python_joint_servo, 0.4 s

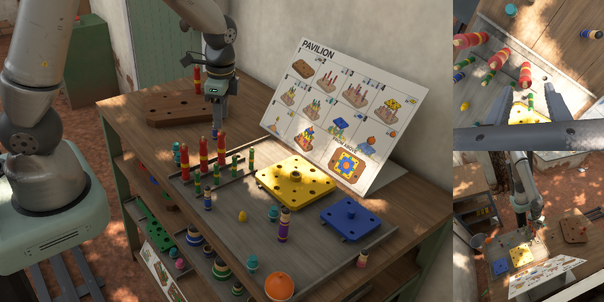R joints 24 18 23 119 -10 45 -126, 462 -34 1021, 0 0 -100, 76 65 0, 42. Torso joints 572. Base. Camera -2 -743 1533, 46 67 -59, 83 -56 0
arm.servo_j([0.425, 0.310, 0.396, 2.079, -0.172, 0.780, -2.205])
arm.gripper.move(0.042)
torso.move(0.572)
base.move(0.000, 0.000, 0.000)

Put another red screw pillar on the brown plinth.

arm.servo_j([0.398, 0.437, 0.357, 2.125, -0.265, 0.620, -2.197])
